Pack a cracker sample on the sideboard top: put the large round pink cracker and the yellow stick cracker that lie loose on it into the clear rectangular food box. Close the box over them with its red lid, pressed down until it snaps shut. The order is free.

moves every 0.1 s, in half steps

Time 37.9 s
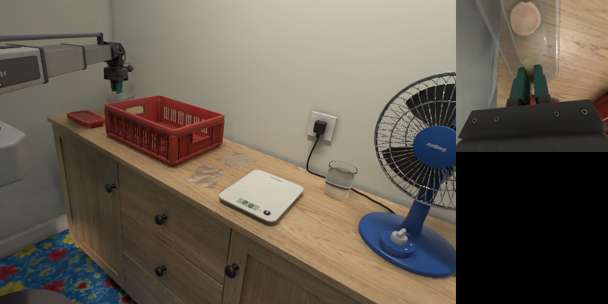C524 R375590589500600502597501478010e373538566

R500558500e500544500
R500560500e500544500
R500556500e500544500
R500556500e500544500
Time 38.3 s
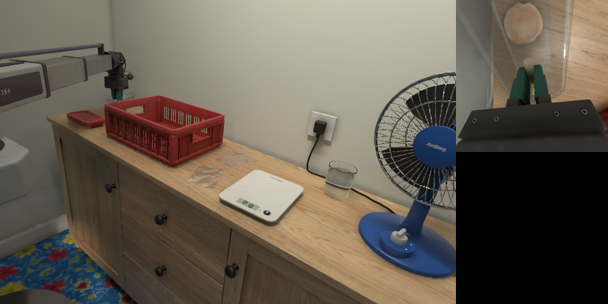C524 R375600589500600502597501478010e373548566

R500554500e500544500
R500548500e500544500
R500534500e500534500
hold
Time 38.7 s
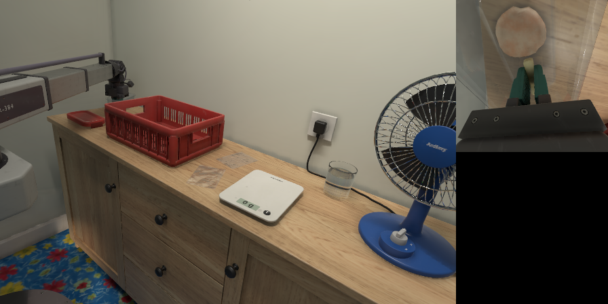C524 R375608589500600502597501478010e373557566

hold
hold
R500500500
hold
R500502500500498500522
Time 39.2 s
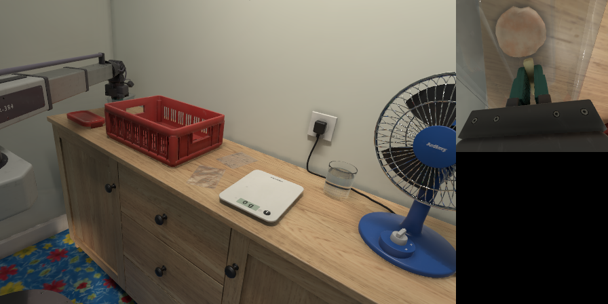C524 R375608589500600502597501478010e373557566

hold
R500500500
hold
hold
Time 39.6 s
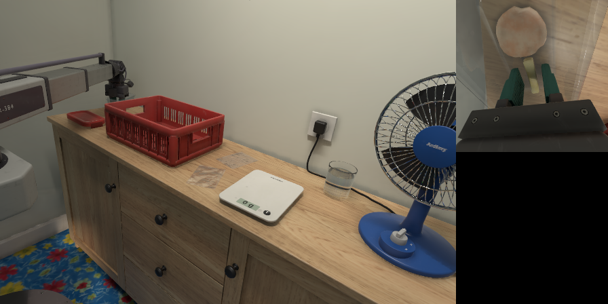C524 R375608589500600502598501478031e373557566

hold
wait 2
R500496500
R500486500e500486500
R500468500e500470500
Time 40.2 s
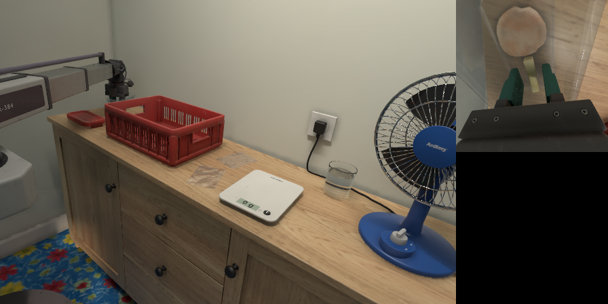C524 R375607589500600502598501478032e373556566

R500452500e500458500
R500444500e500454500
R500440500e500454500
R500442500e500454500
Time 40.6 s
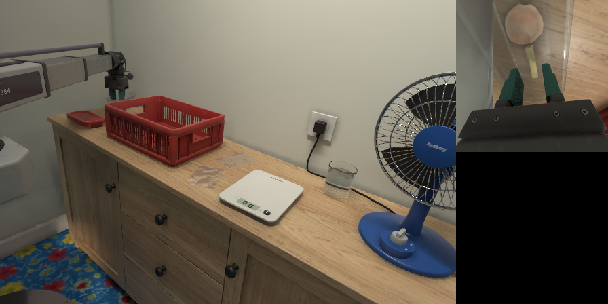C524 R375597589500600502598501478032e373547566

R500446500e500456500
R500458500e500458500
R500476500e500476500
R500494500
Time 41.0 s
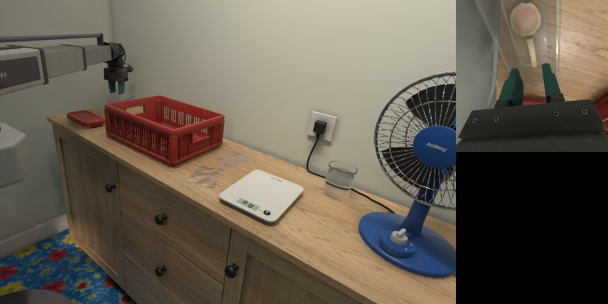C524 R375589589500600502598501478032e373538566

hold
hold
hold
R500500498
R495500486500494500500
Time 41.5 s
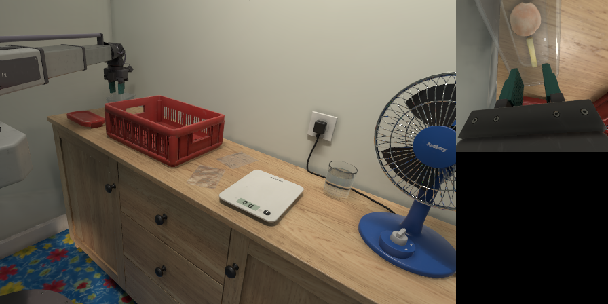C524 R375589589500600502598501478032e373539566

R486500455500478500500
R474500413500458500500
R464500370500440500500
R458500340500426500500
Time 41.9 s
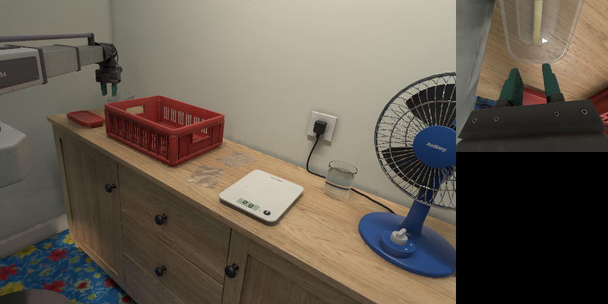C524 R370589572499600502600501507032e368539548

R458500323500418500500
R462500322500416500500
R469500338498422500500
R476500367498436500500
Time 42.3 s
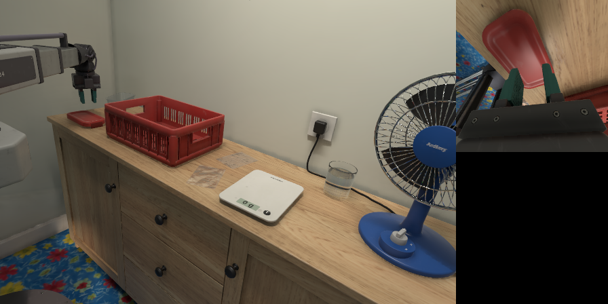C524 R363589536498600502579500562032e361539512

R484500406498456500500
R493500449498476500500
hold
hold
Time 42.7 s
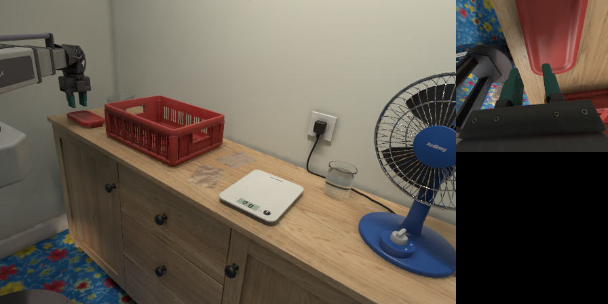C524 R361589524498600501564500577032e359539499

hold
R500500500
R500500498
R503500494500502500500
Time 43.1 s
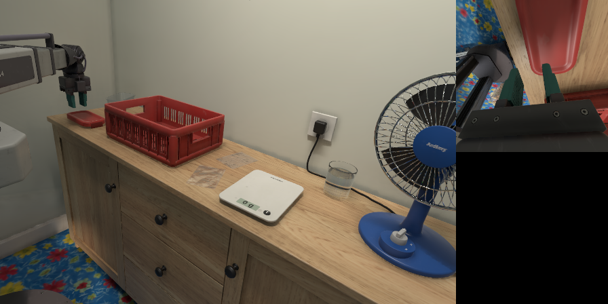C524 R361589524498600501564501577032e359539499

R505500492
R505500492500502500500
R505500494500502500500
hold
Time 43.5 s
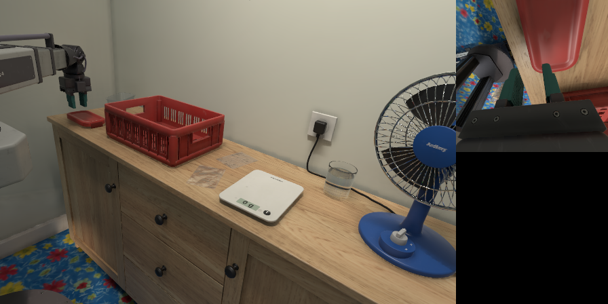C524 R362589522498600501565501576032e360539498

hold
hold
R500504500
R500516500e500516500
R500534500e500532500
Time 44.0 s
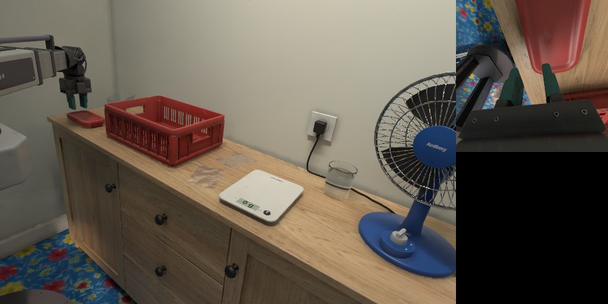C524 R362590522498600501565501576032e360540498

R500548500e500544500
R500554500e500546500
R500552500e500546500
R500544500e500544500
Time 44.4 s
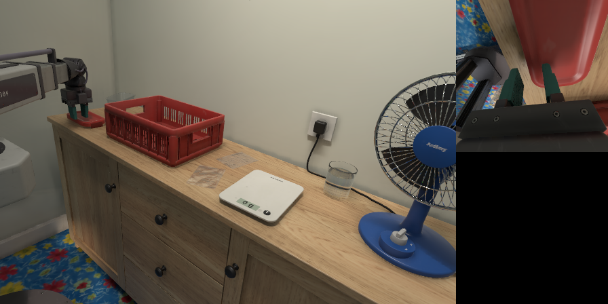C524 R362601522498600501565501576032e360550498

R500528500e500528500
hold
R500498500
hold
hold
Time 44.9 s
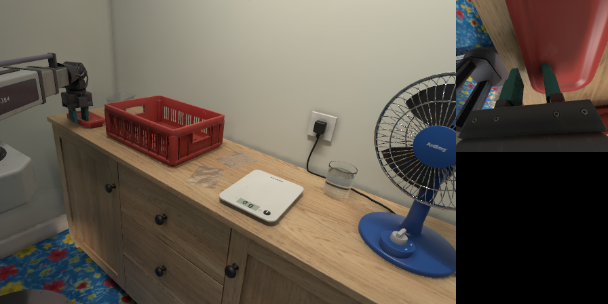C524 R362603522498600501565501576032e360553498

R500500500500500500474
hold
hold
hold
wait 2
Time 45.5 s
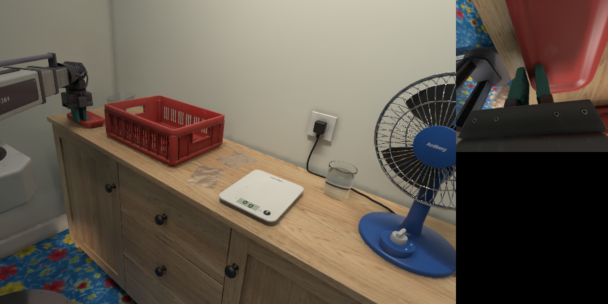C524 R362603522498600501565501576012e360553498

hold
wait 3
R500498500
R500488500e500488500
R500474500e500474500
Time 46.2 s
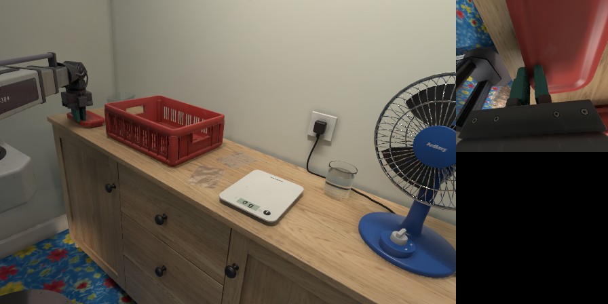C524 R362603522498600501565501576011e360552498

R500458500e500462500
R500446500e500456500
R500442500e500454500
R500444500e500456500
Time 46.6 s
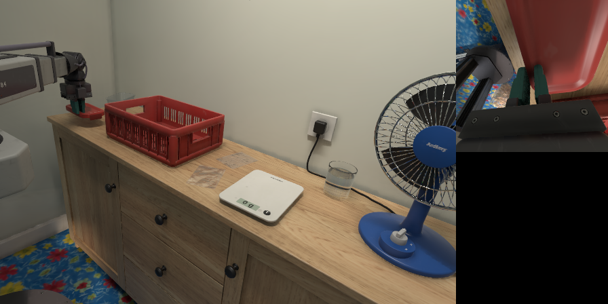C524 R362593522498600501565501576011e360543498

R500442500e500454500
R500446500e500456500
R500458500e500458500
hold
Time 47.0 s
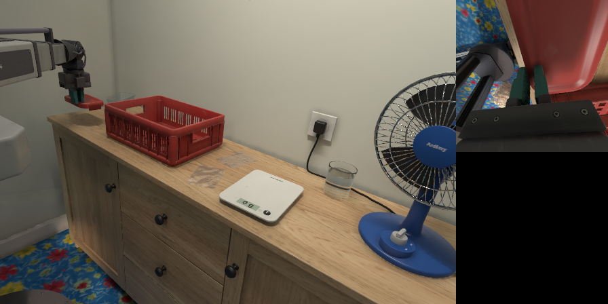C524 R362584522498600501565501576011e360533498

hold
R500502500
hold
hold
R500500502
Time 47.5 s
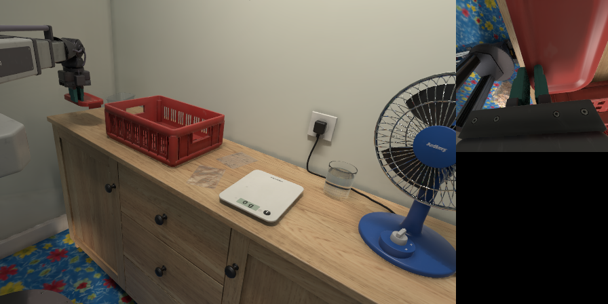C524 R362583522498600501565501576011e360533498

R501500514502506500500
R502500542504520500500
R503500583506538501500
R503500623508556499500
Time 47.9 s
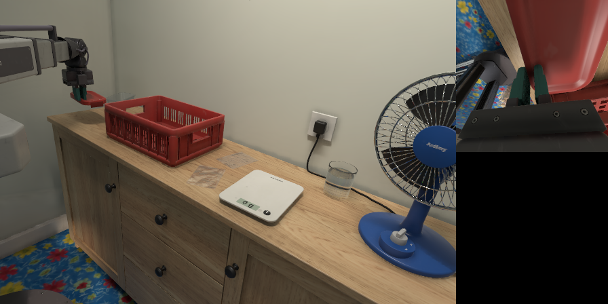C524 R362583531498600504576499566011e360533505

R504500653510568497500
R505500667511574495500
R504498671511576493500
R503498665511574493500
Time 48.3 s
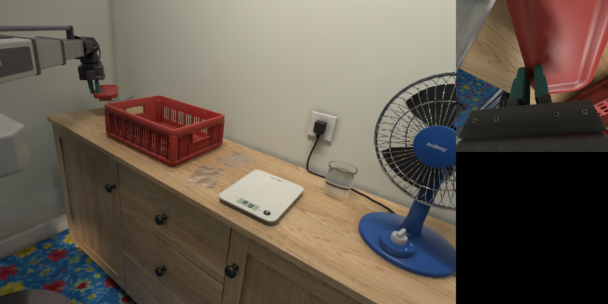C524 R363583564505599509598493518011e359533537

R501498643509564493500
R500498610507550495500
R499498572507532495500
R499498532504514496500
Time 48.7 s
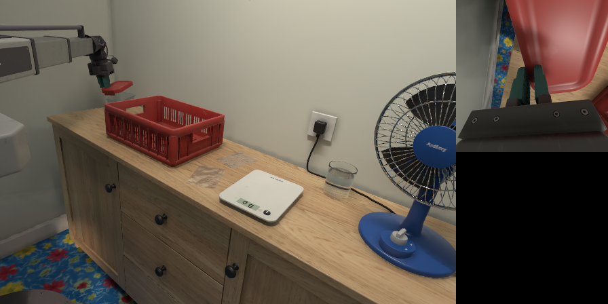C524 R362583588513599510597489480011e356533561

hold
R500500500500500500500
hold
hold
R500508500e500508500
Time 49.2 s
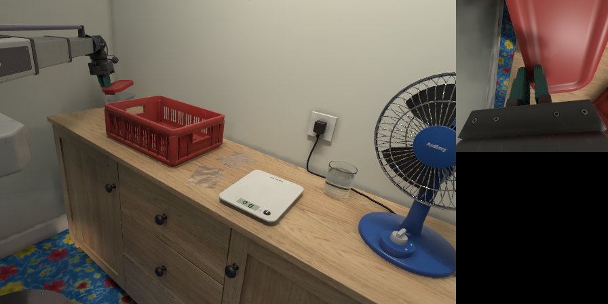C524 R362583589514598511597489478011e356533562

R500522500e500522500
R500536500e500536500
R500542500e500542500
R500536500e500536500
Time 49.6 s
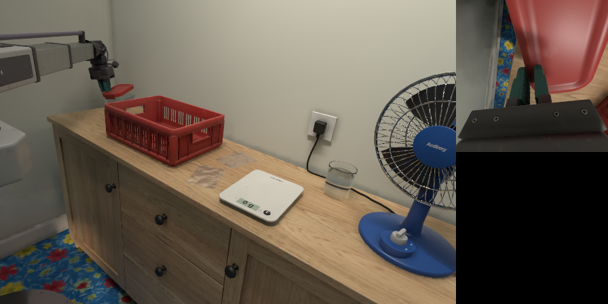C524 R362589589514598511597489478011e356539562

R500520500e500520500
hold
hold
R502498504
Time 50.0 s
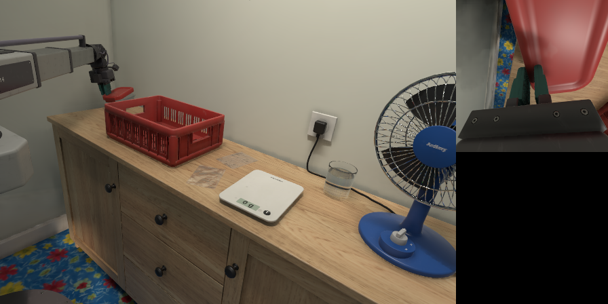C524 R362592589514598511597489478011e356542562

R503500510
R503500510498500500500
R503500510496502502500
R503500506492502501500
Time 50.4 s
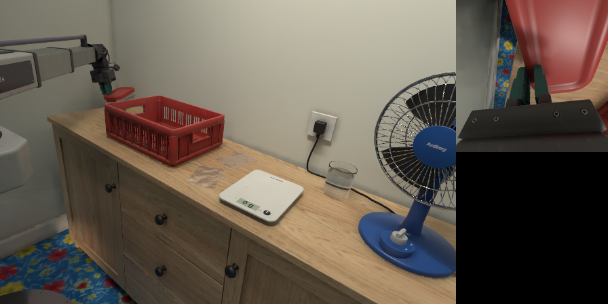C524 R363591591513599509597489478011e356542565

R504500504488500503500
R504500502488500503500
R506500503490500501500
R510500501
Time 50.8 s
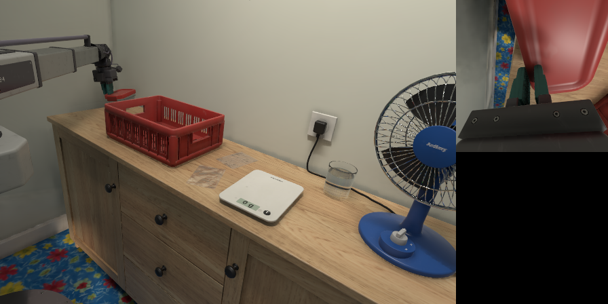C524 R364591592512599501597488479011e358542569

R512500499
R510500497500500502500
R508500497
R506502499501500506500
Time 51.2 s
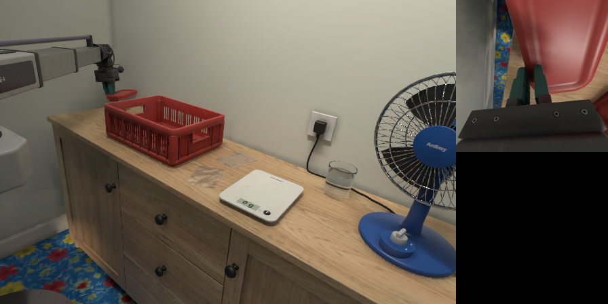C524 R366591592511599500597489479011e360542569

R506502501503500510500
R504502500503500510500
R504502500501500510500
R502500500501500510500
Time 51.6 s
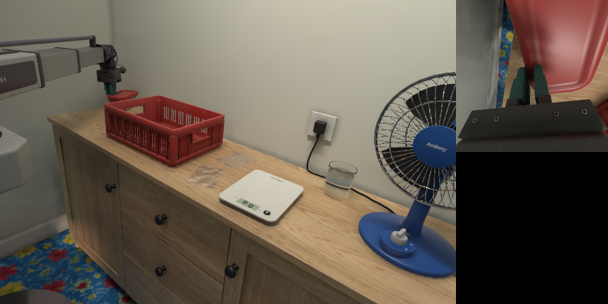C524 R367592591504600502598497479011e364542568

R502500498501500508500
hold
hold
hold
R500502500500500500539
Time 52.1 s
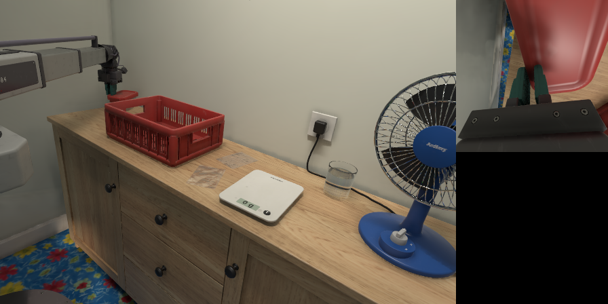C524 R367592591500600502598500479011e366542568

hold
hold
hold
hold
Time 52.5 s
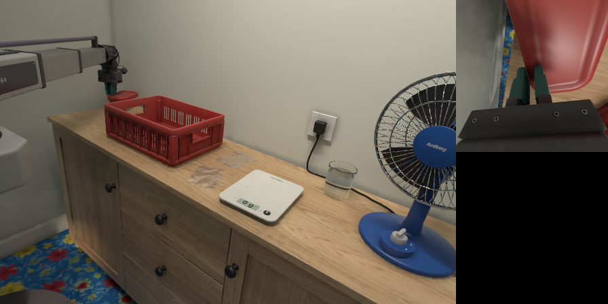C524 R367592591500600502598500479012e366542568

hold
hold
hold
hold
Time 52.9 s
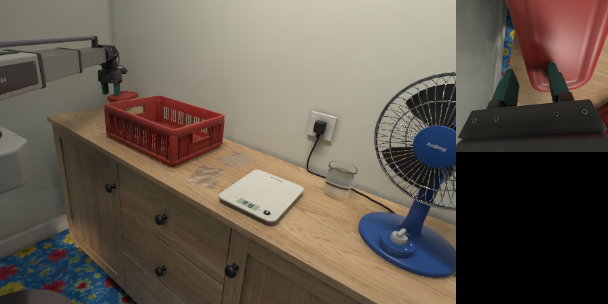C524 R367592591500600502598500479047e366542568

hold
R504500504
R509500513
R514500523
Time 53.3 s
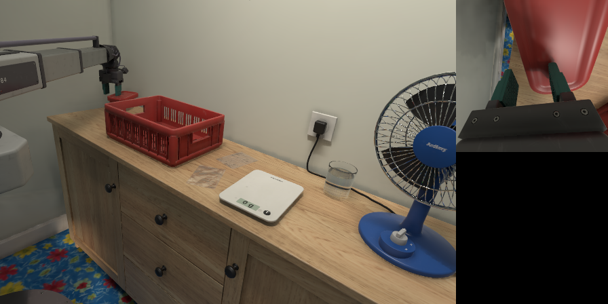C524 R368592593500600502598500479050e367542569

R519500532
R519500532
R516500526
R510498517
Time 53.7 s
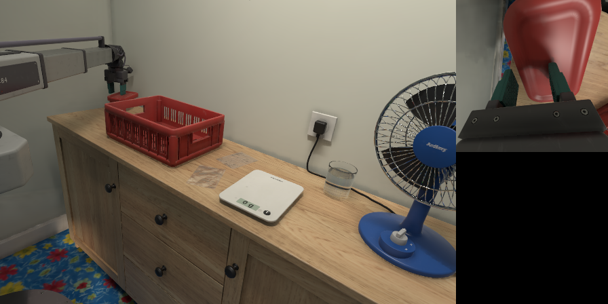C524 R372592599500600502598500479050e370542575

hold
hold
hold
R500504500
R500510500e500510500
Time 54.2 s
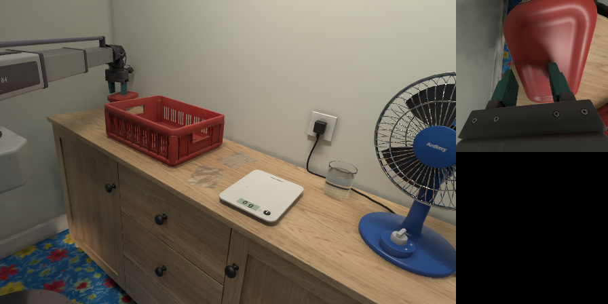C524 R372592599500600502598500479050e371542576

R500516500e500516500
R500512500
hold
hold
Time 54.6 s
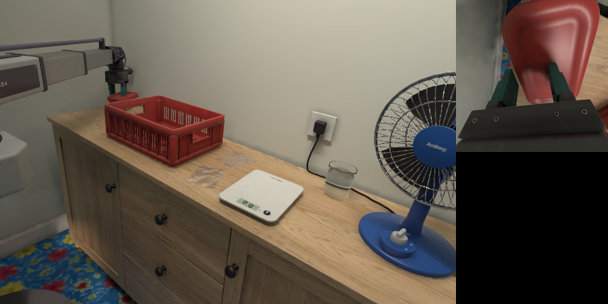C524 R372594599501600502598499479050e370544577

hold
R500498500e506494497
R500484500e506480497
R500466500e506464499
